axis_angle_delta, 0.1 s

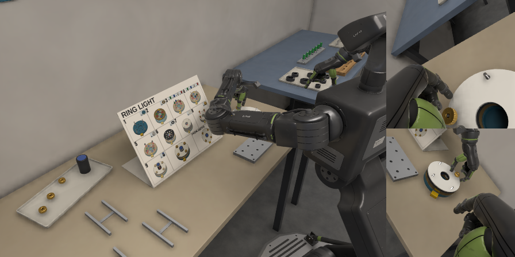R 328 -231 1040, 0 2 -100, 71 71 1, 72, tips 15 -12 123, 15 105 124, 7 44 75, -10 40 67, -21 39 59. L 571 -2 906, 0 0 -100, -52 85 -1, 28, tips 15 -17 124, 15 -76 125, 6 -43 74, -10 -41 66, -21 -39 60. Base. Camera -369 855 1614, 71 -44 -55, -54 -84 -2

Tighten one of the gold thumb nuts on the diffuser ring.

right position: 0.0 0.0 0.0; gripper: 7.2; thumb: 0.1 0.0 0.0; index: 0.0 0.0 0.1; middle: 0.0 0.0 0.0; ring: 0.0 0.0 0.0; little: 0.0 0.0 0.0
left position: 0.0 0.0 0.0; gripper: 2.6; thumb: 0.0 -0.1 0.0; index: 0.0 0.0 0.0; middle: 0.0 0.0 0.0; ring: 0.0 0.0 0.0; little: 0.0 0.0 0.0
